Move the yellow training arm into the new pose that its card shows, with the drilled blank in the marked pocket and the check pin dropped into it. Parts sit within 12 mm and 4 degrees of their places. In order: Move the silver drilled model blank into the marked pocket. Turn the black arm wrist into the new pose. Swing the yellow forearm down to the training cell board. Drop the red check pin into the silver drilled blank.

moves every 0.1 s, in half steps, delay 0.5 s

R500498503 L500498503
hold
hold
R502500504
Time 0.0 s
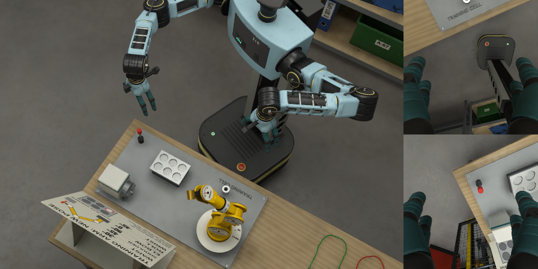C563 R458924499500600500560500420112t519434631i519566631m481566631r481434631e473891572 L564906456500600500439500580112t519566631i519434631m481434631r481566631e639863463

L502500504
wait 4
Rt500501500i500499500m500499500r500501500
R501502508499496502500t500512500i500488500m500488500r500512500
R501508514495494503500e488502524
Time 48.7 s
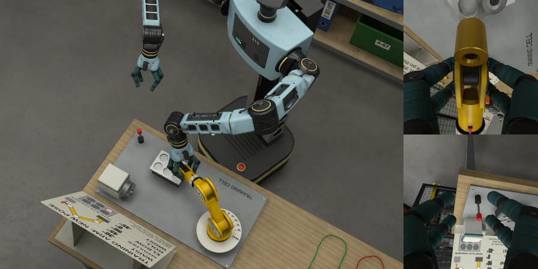C563 R461950530488591460595500470042t519471631i519529631m481529631r481471631e469906629 L501954438519587454586508551028t518522630i519478631m481478631r481522630e563879458

L508504506
L503502505498500499500
hold
L502500504
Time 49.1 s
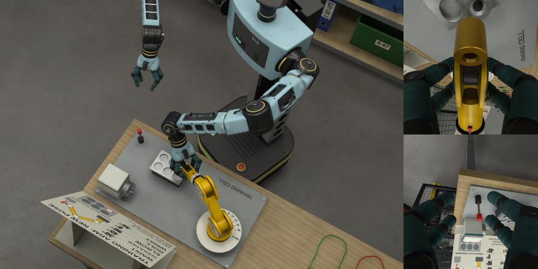C563 R461950530488591460595500470042t519471631i519529631m481529631r481471631e469906629 L503958440527584452586502550028t519522630i519478631m481478631r481522630e561883460

hold
L502500504500500500500
Lt500488496i499520492m499520492r499481493
Lt500501500i500501500m500499500r500499500
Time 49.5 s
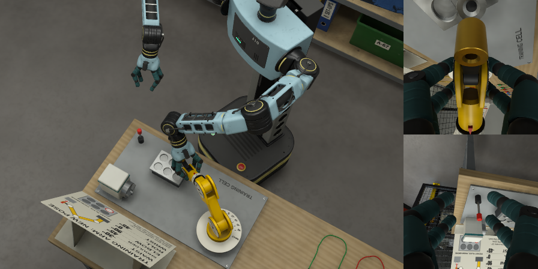C563 R461950530488591460595500470042t519471631i519529631m481529631r481471631e469906629 L504959440529582451586500550028t519522630i519478631m481478631r481522631e559883460

Lt500502500i500498500m500498500r500502500
Lt500504500i500496500m500496500r500504500
Lt500510500i500490500m500490500r500510500
Lt500517501i500482500m500482500r500517500
Lt500513500i500486500m500486500r500514500
Li500492500m500492500
Lr500503500
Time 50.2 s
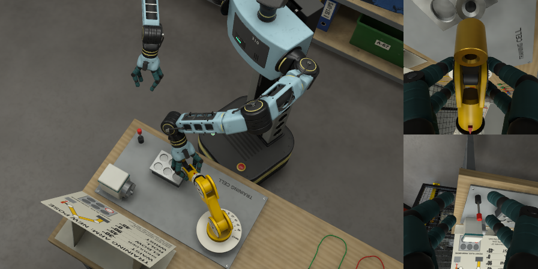C563 R461950530488591460595500470042t519471631i519529631m481529631r481471631e469906629 L504959441529582451587499550034t519525630i519475631m481475631r481525631e559884460

hold
hold
hold
hold
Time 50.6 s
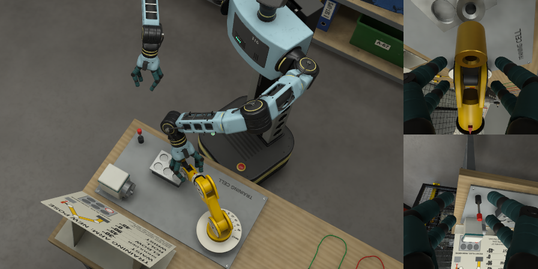C563 R461950530488591460595500470042t519471631i519529631m481529631r481471631e469906629 L504959441529582451586499550064t519540631i519460631m481460631r481540631e559884460

hold
L504498498
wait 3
L497488510
L489472519
L482454534
L479442540
L483438538500502500500
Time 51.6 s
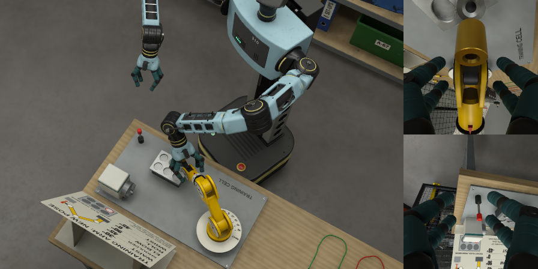C563 R461950530488591460595500470042t519471631i519529631m481529631r481471631e469906629 L504959441529582451586500550064t519540631i519460631m481460631r481540631e559884460

L493438530500504500500
L509442521503514500500e516462500
L524444515504524498500
L541446514507532498500
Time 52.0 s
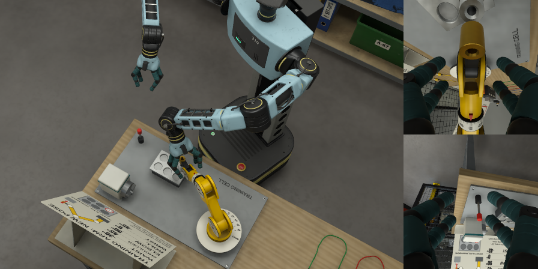C563 R461950530488591460595500470042t519471631i519529631m481529631r481471631e469906629 L502953445529582451587500550064t519540631i519460631m481460631r481540631e558881462

L552448516508534496500
L561452518508534496500
L565460519508536496500
L562470516508536496500
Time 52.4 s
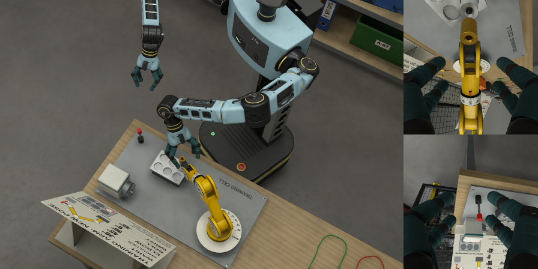C563 R461950530488591460595499470042t519471631i519529631m481529631r481471631e469906629 L501943449526582449590499544064t519540631i519460631m481460631r481540631e560875463

L558482512508536496500
L552490507508534496500
L550496503508534496500e563496478
L548498502508534496500e565498479
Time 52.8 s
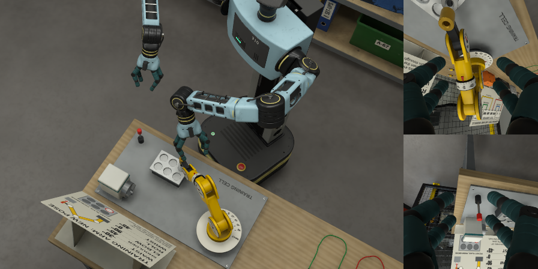C563 R461950530488591460595499470042t519471631i519529631m481529631r481471631e469906629 L510935452516584449597497525064t519540631i519460631m481460631r481540631e572868457

L550500500508536496500e569502480
L549500497508536496500
L549498495508536496500
L551500493508534496500
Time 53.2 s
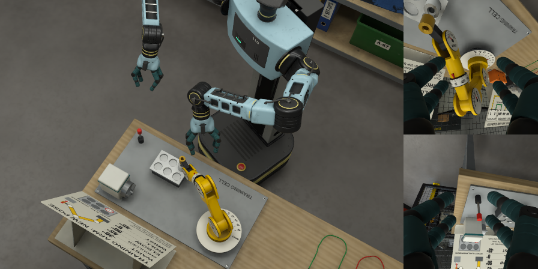C563 R461950530488591460595499470042t519471631i519529631m481529631r481471631e469906629 L517932454507586450600495506064t519540631i519460631m481460631r481540631e581867453

L551500493507534495500
L550500490505534497500
L552498489507536498500
L550498487507536498500
